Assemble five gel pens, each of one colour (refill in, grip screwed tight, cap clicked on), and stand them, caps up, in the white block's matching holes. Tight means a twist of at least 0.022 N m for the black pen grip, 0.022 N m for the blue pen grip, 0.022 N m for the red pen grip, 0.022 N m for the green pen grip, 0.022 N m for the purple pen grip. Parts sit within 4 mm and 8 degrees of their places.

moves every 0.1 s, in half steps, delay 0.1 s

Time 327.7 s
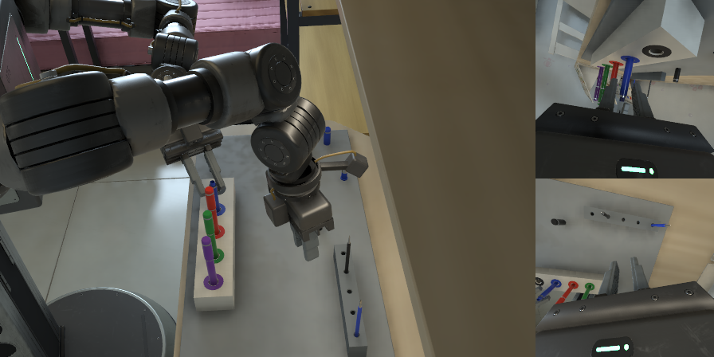C544 R511669381510599497549493413022e452584353 L468687434539549422589500545026e440664551

R571516433498428513500
R553514451499446511500
R531508473499468506500
R512504490499486502500
R501500498500494500500 L497498501
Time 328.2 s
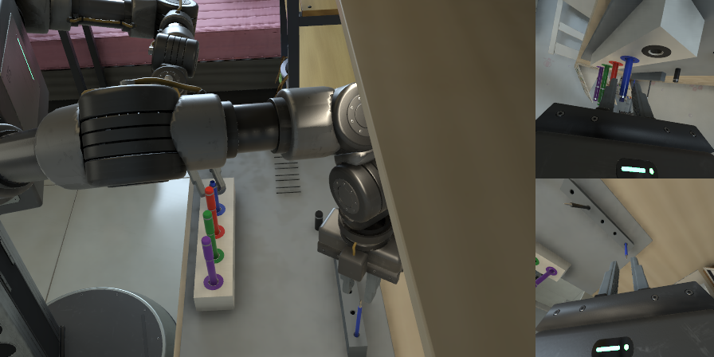C544 R527673367500600500587500451022e463594362 L468687434539549422589500545026e440664550

R500498500500498500500
hold
hold
hold
hold
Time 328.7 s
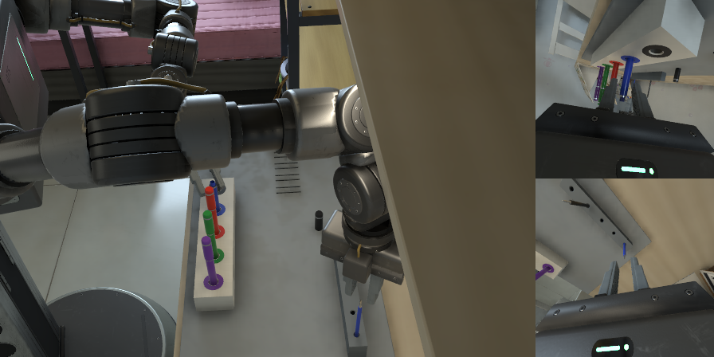C544 R527673366500600500588500453022e464595363 L468687434539549422589500545026e440664551

R498500499
hold
hold
R499506502
R499514502
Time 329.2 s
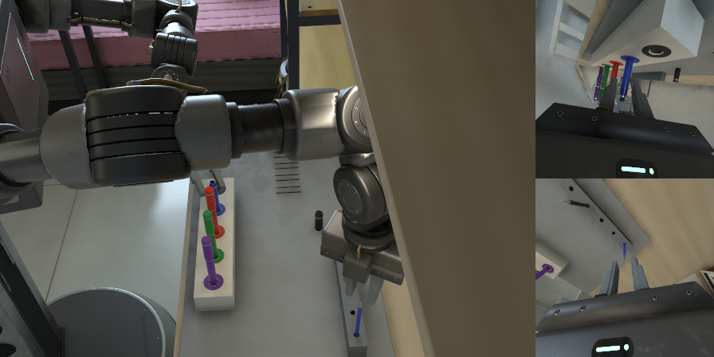C544 R527673366500600500588500453022e464595363 L468687434539549422589500545026e440664551

R499528502
R500540500e507530486
R499542502e508534484
R500532500500500500478e506526487
R499516502e504514493
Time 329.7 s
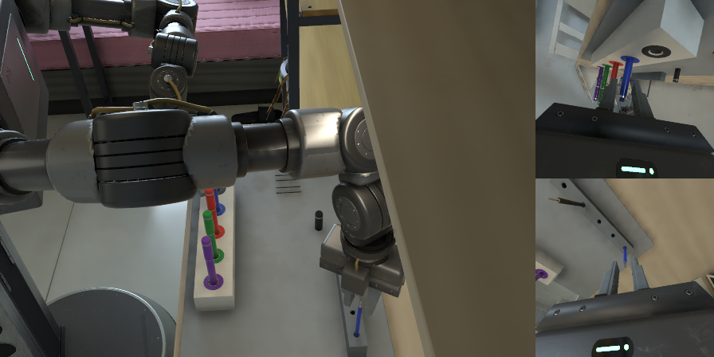C544 R527681367500600500588500453022e465599360 L468687434539549422589500545026e440664551

R497508501
hold
hold
hold
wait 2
R500496500
